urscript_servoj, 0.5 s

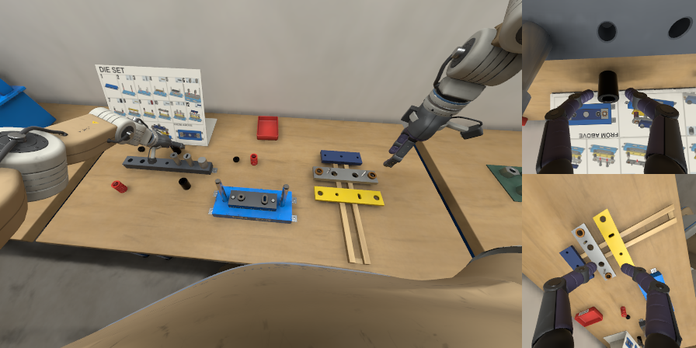R joints 137 58 -131 117 -79 20 8, 330 -400 236, 0 0 -100, -71 71 0, 36, tips 0 -27 146, 0 26 147. L joints 79 15 -121 32 -28 11 21, 650 280 39, 51 -13 -85, 24 97 0, 47, tips 0 32 146, 0 -31 147. Torso joints 539. Base. Head -9 56. Camera 90 -12 596, 54 -8 -83, -15 -99 0
servoj([2.3860, 1.0168, -2.2846, 2.0482, -1.3852, 0.3410, 0.1312]) # right
rq_move(182) # right
set_thumb([0.000, -0.027, 0.146]) # right
set_index([0.000, 0.026, 0.147]) # right
servoj([1.3728, 0.2570, -2.1067, 0.5663, -0.4946, 0.1907, 0.3708]) # left
rq_move(160) # left
set_thumb([0.000, 0.032, 0.146]) # left
set_index([0.000, -0.031, 0.147]) # left
set_torso([0.539])
set_base([0.000, 0.000, 0.0000])
set_head([-0.1523, 0.9828])

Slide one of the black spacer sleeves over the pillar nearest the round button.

set_thumb([0.000, -0.026, 0.146]) # right
set_index([0.000, 0.027, 0.147]) # right
servoj([1.3754, 0.2651, -2.1023, 0.5871, -0.4944, 0.1755, 0.3727]) # left
set_base([0.000, 0.000, -0.0002])
